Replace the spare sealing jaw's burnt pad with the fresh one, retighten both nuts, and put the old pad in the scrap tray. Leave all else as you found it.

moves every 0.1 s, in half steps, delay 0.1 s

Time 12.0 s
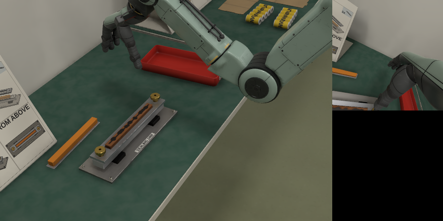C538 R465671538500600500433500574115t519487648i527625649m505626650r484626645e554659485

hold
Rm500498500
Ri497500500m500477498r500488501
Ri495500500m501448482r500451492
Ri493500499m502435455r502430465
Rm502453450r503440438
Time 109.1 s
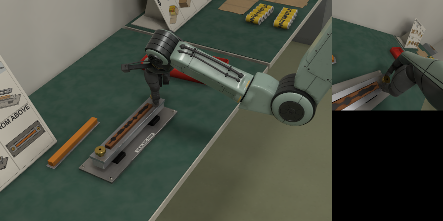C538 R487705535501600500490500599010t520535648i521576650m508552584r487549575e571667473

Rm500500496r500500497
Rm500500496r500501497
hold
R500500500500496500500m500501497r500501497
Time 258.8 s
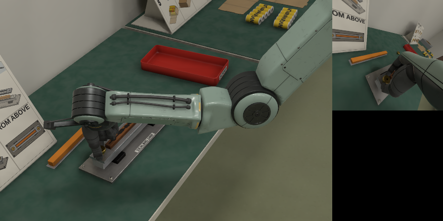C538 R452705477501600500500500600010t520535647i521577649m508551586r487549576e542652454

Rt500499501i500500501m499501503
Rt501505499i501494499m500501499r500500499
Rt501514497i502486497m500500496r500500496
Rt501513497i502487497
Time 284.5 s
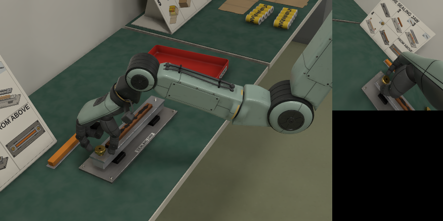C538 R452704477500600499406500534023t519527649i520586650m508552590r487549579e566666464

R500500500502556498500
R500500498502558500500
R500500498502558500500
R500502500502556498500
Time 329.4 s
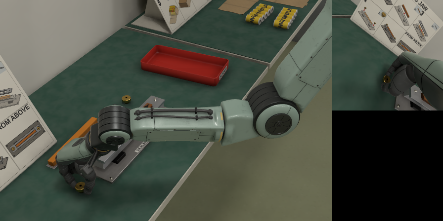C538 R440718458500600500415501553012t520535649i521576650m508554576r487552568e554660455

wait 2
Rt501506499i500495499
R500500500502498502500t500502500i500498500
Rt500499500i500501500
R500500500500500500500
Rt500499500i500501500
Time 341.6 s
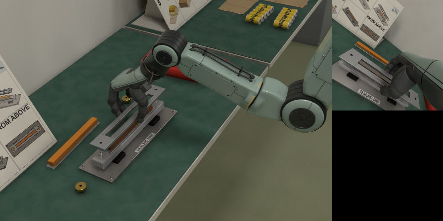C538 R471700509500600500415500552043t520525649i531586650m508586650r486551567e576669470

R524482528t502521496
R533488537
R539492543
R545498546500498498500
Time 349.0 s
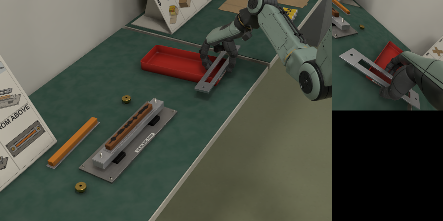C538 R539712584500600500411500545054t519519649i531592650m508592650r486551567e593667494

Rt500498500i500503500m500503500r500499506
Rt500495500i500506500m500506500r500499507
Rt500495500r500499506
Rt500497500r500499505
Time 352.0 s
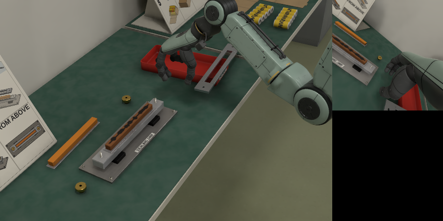C538 R501696541500600500413500549050t520522648i531592650m508592650r487548579e587671476

R450500444500502502500t500501500i500498500m500499500
R450500442t500506499i500496499m500497499r500500498
R448500442500502500500t500501500i500498500m500498500r500500499
R448498444t500505500i500498500m500497500
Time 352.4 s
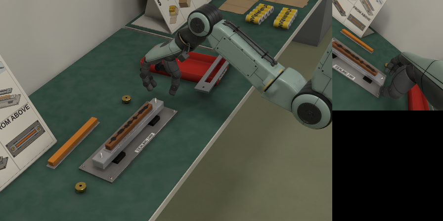C538 R490696528500600500413500550045t520525648i531588649m508590649r487548579e584671473

R448498444t500499501i500500501m500500501r500500501
R450500444498502502500i500501500
R454500448t500504500i500497500m500497500r500500499
R456500450500502500500t499500500i500499500m500498500r500500501
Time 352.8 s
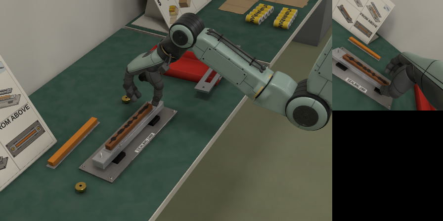C538 R478696516500600500414500551044t520525649i531588650m508589650r487548579e579670471

R459506455t500499500
R467514461t500498500r500500501
R480520474t500499500
R493522487
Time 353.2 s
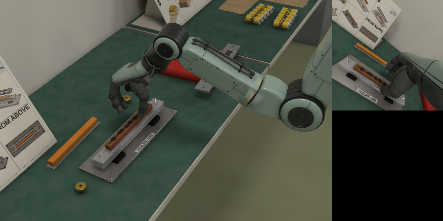C538 R470698507500600500415500552042t519526649i531587650m508587650r487548580e575669469

R498520496
R500514500
hold
R502502500
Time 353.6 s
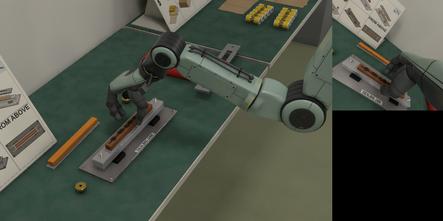C538 R470702506500600500414500552042t519526649i531587650m508587650r487548580e576669469

hold
hold
hold
R500502500t500501500i500499500m500499500
R500506500t500502500i500498500m500498500
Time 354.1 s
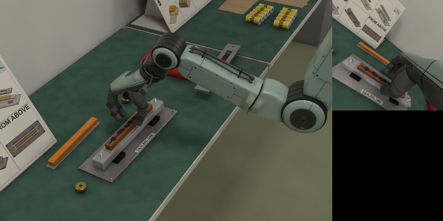C538 R470702506500600500414500552042t519526649i531587650m508587650r487548580e576669469

R500510500t500503500i500499500
R502512502t501508499i500497500m500496499r500500497
R502514502t500501500i500499500m500499500r500500499
R500514500t500505499i500497499m500497499r500500499
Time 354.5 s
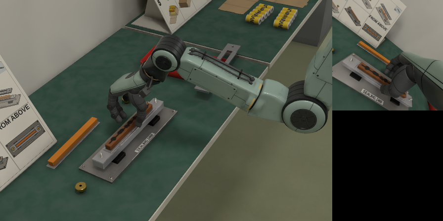C538 R470704506500600500414500552034t520531648i531584650m508583649r487548578e577670469

R500514500t499498500i500499500m500500501r500500502
R500512500t500499500m500499500
R500510500t500501500r500500501
R498508500t500507499i500497500m500497499r500500498
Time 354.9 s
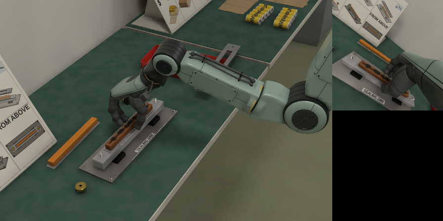C538 R470707506500600500414500552033t520531648i531583650m508583650r487548580e577670468

Rt500500501i500499500m500499500r500501500
Rr500500501
Rt500496501r500500501
hold
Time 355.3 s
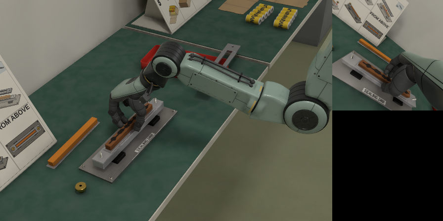C538 R470708506500600500414500552031t519531649i531582650m508581650r487549580e577670468

Rt500503499i500499500m500499500
Rt500502499i500499500m501500500
Rt500506499i500498500m500498500r500500499
Rt500500501i500499500m500499500r500500501
Rt500503500i500496500m500496500r500500501
Rt500503500i500495500m500495500
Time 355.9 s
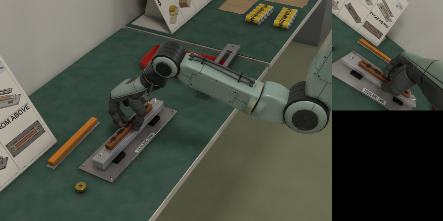C538 R470708506500600500414500552026t520534649i531580650m508579650r487548580e577670468

Rt500504500
Rt500503500i500495500m499500500r500500499
R500502500500502500500t500503500i500495500m500501499
Rt500499500i500495500
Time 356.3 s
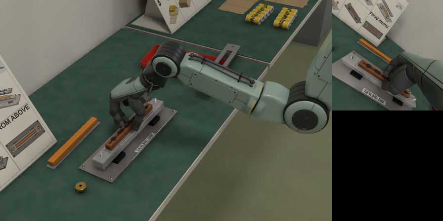C538 R469708506500600500415500552019t520538649i531574650m508578650r487549580e577670468

R500500500t500503499i500498499m500497499
Rt501509497i499496498m500494499r500500497
Rt501515496i499493497m500492498r500500496
hold
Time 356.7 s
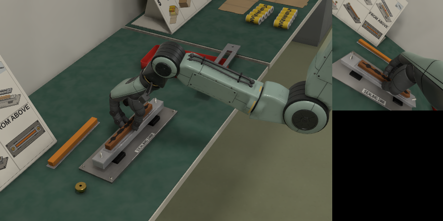C538 R469708506500600500415500553016t520540648i531574650m508575649r487549577e577670468

Rr500500497
Ri498491497r500500497
Rr500500497
Rr500501497
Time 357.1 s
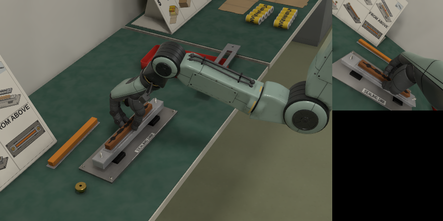C538 R469708506500600500415500553015t520540648i531574650m509574649r487549573e577670468

Rr500501497
hold
Rr500501497
hold
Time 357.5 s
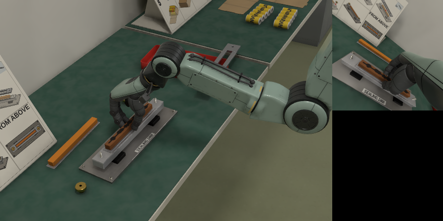C538 R469708506500600500415500553015t519540648i530574650m509574649r487550570e577670468

hold
R500500500r500502499
R500498500
R500496502
R500494502
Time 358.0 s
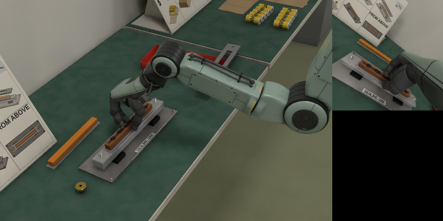C538 R469708506500600500415500553015t520540648i530574650m509574649r487552568e577670468

R502490500
R502488500
R500490500
R500488500
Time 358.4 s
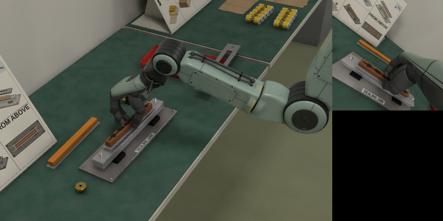C538 R470706506500600500415500553014t519540648i530573650m509574649r487552568e577670468

R500488500
R500488500
R500486500
R500486500
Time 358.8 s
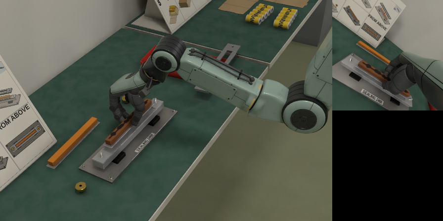C538 R470703506500600500415500553014t519540648i530573650m509574649r487552568e576669469

R500488500
Rt502513496i499493498m499495498
hold
hold
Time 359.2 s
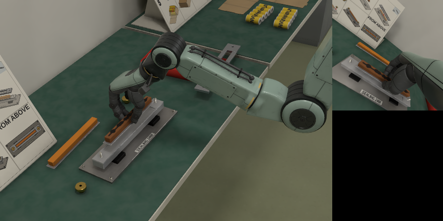C538 R470702506500600500415500553014t519540648i530573650m508574649r487552568e576669469

R500494502
R502488502
R504480504500502500500
R505474508500504500500
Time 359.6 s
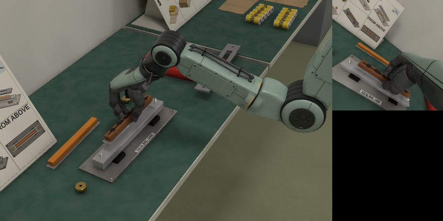C538 R470699507500600500415500553014t519540648i530574650m508574649r487552568e576669469

R510474521500504500500
R514476531500504500500
R513482533500512500500
R515492535500522500500
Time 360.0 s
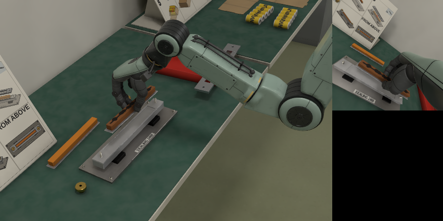C538 R472694513499600500418500558014t519540648i530574650m508574649r487552568e575669471

R518496546500528500500
R521498558500530500500
R525498564500530498500
R527498564500530498500
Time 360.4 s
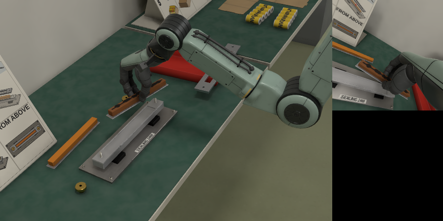C538 R477694524500600499433500574014t519540648i530574650m508574649r487552568e574668473

R527498566502530500500
R525498566502530500500
R523498564500530500500
R523500564500530500500
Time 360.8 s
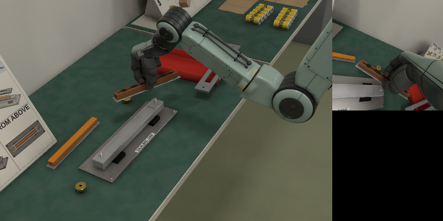C538 R483694539499600499452500588014t519540648i530574650m508574649r487552568e572667477

R523502564502530498500
R527502564502530498500
R527502562502530500500
R527498564500530500500
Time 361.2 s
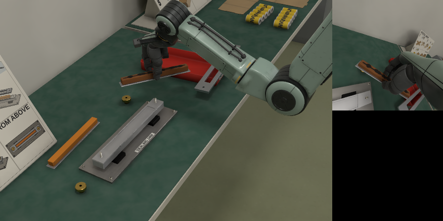C538 R488694554499600500474500597014t519541648i530574650m508574649r487552568e570665482

R529498567500530498500
R525500566502530500500
R525504566502530500500
R525502566502530498500
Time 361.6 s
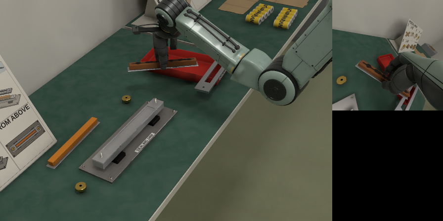C538 R494695569499600500497500600014t519541648i530574650m508574649r487552568e566662488

R525502564500530498500
R527502564500530500500
R525500564502530500500
R525498564502530500500
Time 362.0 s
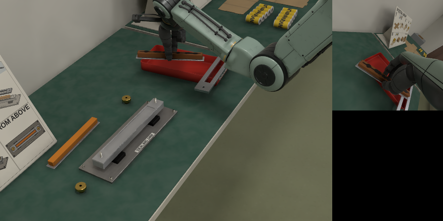C538 R500696583500600499520501598014t519541648i530574650m508574649r487552568e562657497

R523500560500530500500
R522502556500530500500
R518504548502524500500
R515510537502518498500
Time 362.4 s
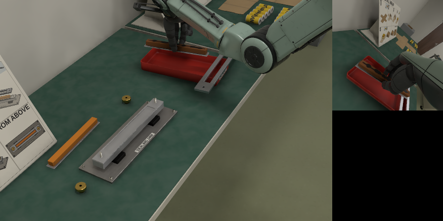C538 R505696596499600499541501591014t519541648i530573650m508574649r487552568e558650506

R510522525
R505532514
R504534506
R500528500
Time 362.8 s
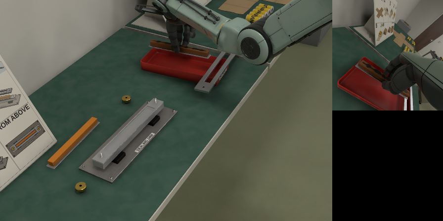C538 R506703600500600499544500590014t519541648i530573650m508574649r487552568e557648509

R498520498
R500514498500502500500
R500506500
hold
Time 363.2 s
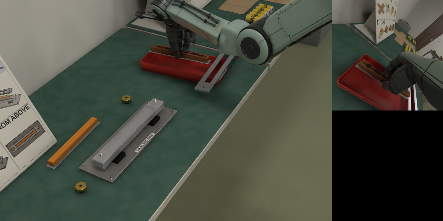C538 R506706600500600500545500589014t519541648i530573650m508574649r487552568e556647509

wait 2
R500500498
R502504496
R502508496
R502510498502500502500
